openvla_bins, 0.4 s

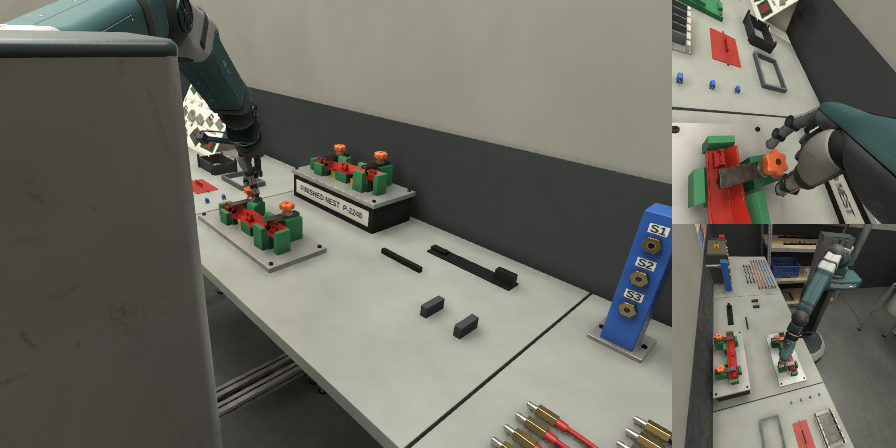R -211 -90 1067, -3 91 41, 10 -41 91, 12, tips -4 27 125, 33 64 125, 7 44 70. Base. Camera 445, 3 -91 -42

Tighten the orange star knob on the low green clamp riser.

128 128 128 128 128 128 0 135 132 128 123 122 127 128 128 129 128 128 128
